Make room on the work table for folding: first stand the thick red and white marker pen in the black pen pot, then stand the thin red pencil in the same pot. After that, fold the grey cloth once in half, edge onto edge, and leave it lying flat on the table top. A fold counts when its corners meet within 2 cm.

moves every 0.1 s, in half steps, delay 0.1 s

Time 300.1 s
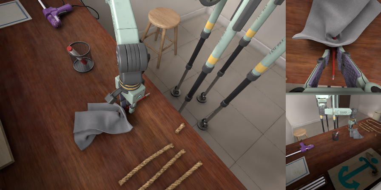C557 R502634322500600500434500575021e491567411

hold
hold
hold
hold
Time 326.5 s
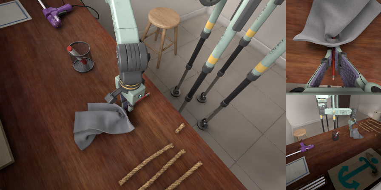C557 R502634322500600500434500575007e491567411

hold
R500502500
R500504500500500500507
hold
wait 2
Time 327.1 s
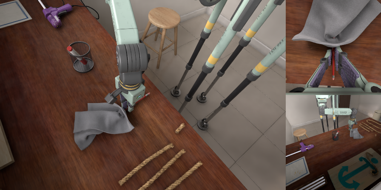C557 R502635322500600500434500575014e491567411

hold
hold
R500500500500500500486
hold
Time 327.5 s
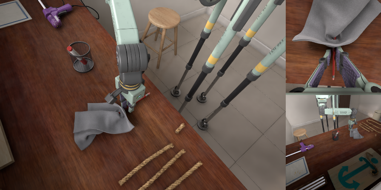C557 R502635322500600500434500575014e491567411

hold
hold
hold
hold
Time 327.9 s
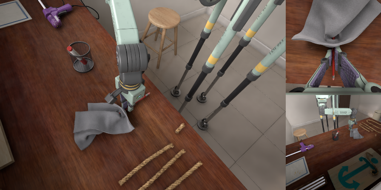C557 R502635322500600500434500575007e491567411

hold
hold
R506498503
R511496506
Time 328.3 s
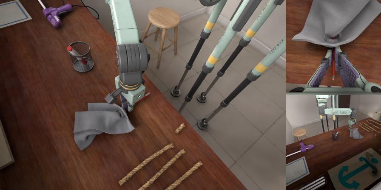C557 R502635322500600500434500575006e491567412

R519496509
R527496510500502500500
R532498513
R538498516500504500500
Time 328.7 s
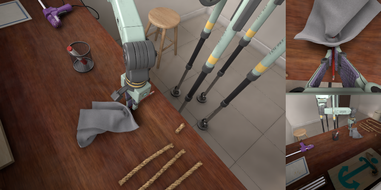C557 R508634325500600500435500576006e491566413

R540500516
R540500516500502498500
R542502517500504498500
R540500516
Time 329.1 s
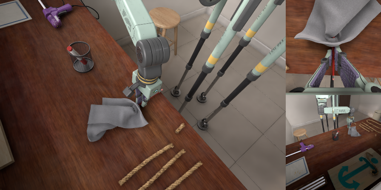C557 R516634328500600500437500578006e490565415

R542500517500504500500
R542500517
R542500517500504500500
R542500517
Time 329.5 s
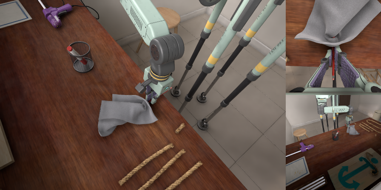C557 R525634332500600500439500579006e490564415

R542498517500504498500
R542498517
R540500516502502500500
R540500516502502500500
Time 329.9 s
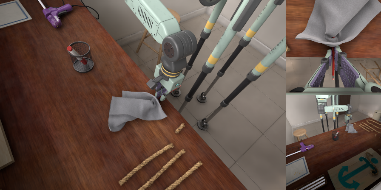C557 R535634336500600500441500581006e491562414

R544500517500502500500
R546500517
R532502513497500504500
R517502507495500507500
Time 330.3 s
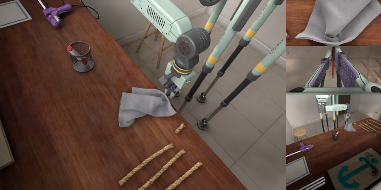C557 R543634339499600499442500581006e492561412

R510504504490500513500
R504506503487500516500
R502508502487500516500
R502510502487500518500
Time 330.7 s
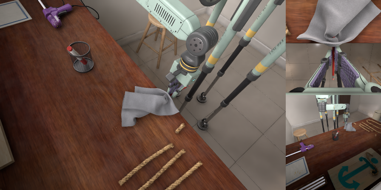C557 R545635340488599491442501581006e493558411

R502510500487500518500
R502508500487500518500
R500508500487500518500
R500508500487500518500
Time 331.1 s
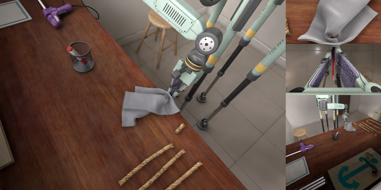C557 R545637340474595481442501581006e495555408

R500508500487500518500
R500508500487500518500
R500508500487500518500
R500506500487500518500
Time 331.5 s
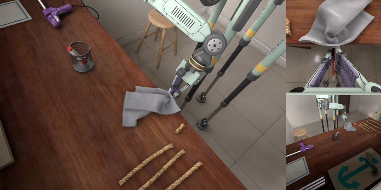C557 R545639340462588472442501581006e497553402

R500506500487500518500
R500506500487500518500
R500506502489500517500
R500506502492500513500
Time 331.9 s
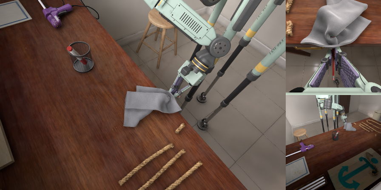C557 R545640340451579464441501581006e500554395

R500504500492500511500
R500502498495500507500
R500502500497500504500
hold
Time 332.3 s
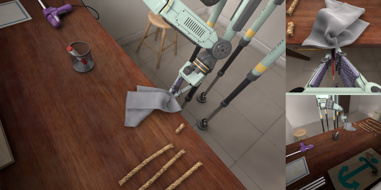C557 R545641340446575461441501581006e502555392

hold
hold
hold
hold
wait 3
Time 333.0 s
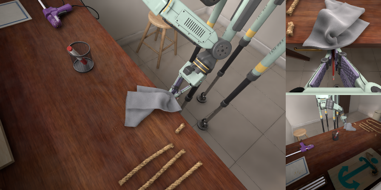C557 R545641340446575460441501581006e502555392

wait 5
R498500500
R498502500
R498502498
hold
hold
hold
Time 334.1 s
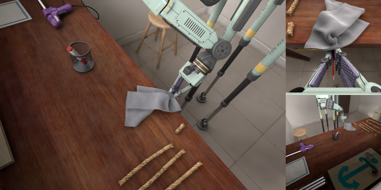C557 R545641340446574460441501581006e502555392

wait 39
R500504500
R500506502
R502506502
R502506502
R502506502
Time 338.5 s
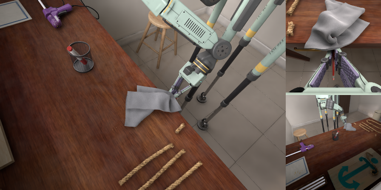C557 R545642340446574460441501581006e502555391

R502508502
R502508502
R502508502
R502506502
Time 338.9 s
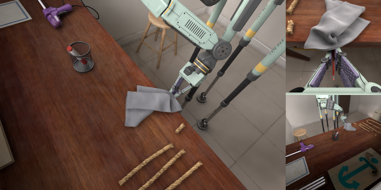C557 R546642340446574460441501581006e502556390

R502506502
R502508502
R504508503
R504508503
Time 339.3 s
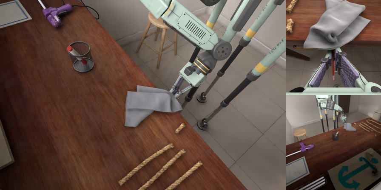C557 R546643341446574460441501581006e503557389

hold
hold
R500504500
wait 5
R498504500
R500506500
hold
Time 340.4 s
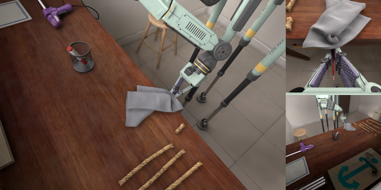C557 R547644341446574460441501581006e503557389

R500506500
R500508502
R502508502
R502508502
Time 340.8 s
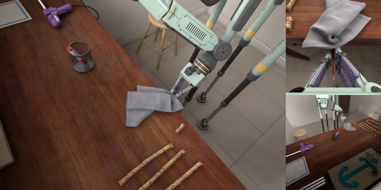C557 R547644341446574460441501581006e503558388

R502508502
hold
R500508502
R500508502
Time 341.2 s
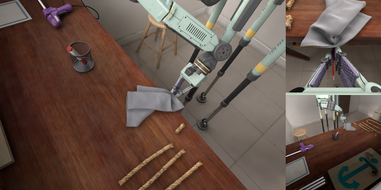C557 R547645342446574460441501581006e503558388

hold
hold
R500506500
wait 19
R502494502
R503488505
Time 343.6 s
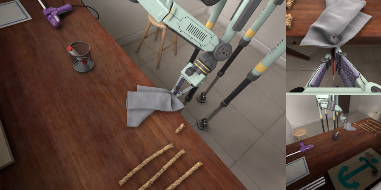C557 R548644342446574460441501581006e503558388

R503476505
R502466502500500502500
R494458497495500503500
R485456492493500505500
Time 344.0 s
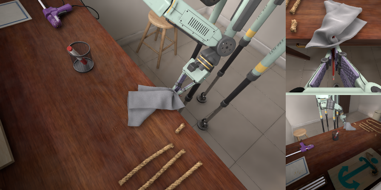C557 R548637342446573459441501581006e503554391

R474454484493500507500
R467456479493500507500
R462458474493498507500e481492542
R460458473491498507500e477504543
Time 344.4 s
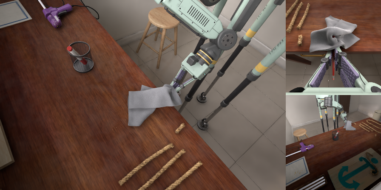C557 R541627338443569455441502580006e500549398

R461462476489500504500
R465464478488502500500
R469464479483502495500
R473464480477504490500
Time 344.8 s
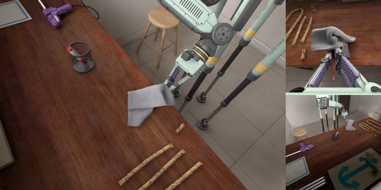C557 R533619333442564450441510580006e497548408

R474466482476504488500
R474468482476504488500
R474470482476506488500
R474472482478506488500
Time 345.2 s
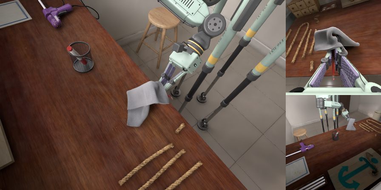C557 R528612329446560441447530579006e493550419

R475472480478504488500
R475472480476504488500
R474474482476504488500e490520539
R474474482476504488500
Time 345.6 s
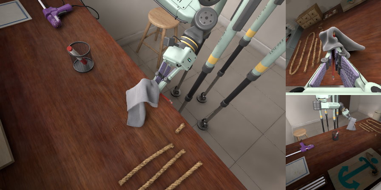C557 R522606325449554433453548574006e490554427

R474472482476506488500
R474474484476506486500
R474476484476504488500
R474476484476504488500
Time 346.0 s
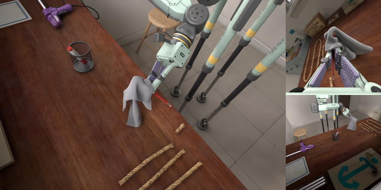C557 R516600321451546426462565565006e488561434

R474476484478504488500e496530524
R474476484478506486500
R474478486478504486500
R472478485478502486500
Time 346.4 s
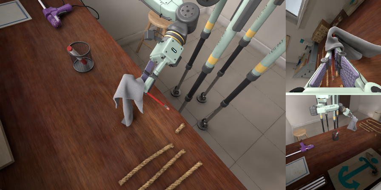C557 R511595317452538421471579555006e487569439

R472478485480500483500e500532526
R472478485483498479500
R474478488483496479500
R471478489483496479500e502530529
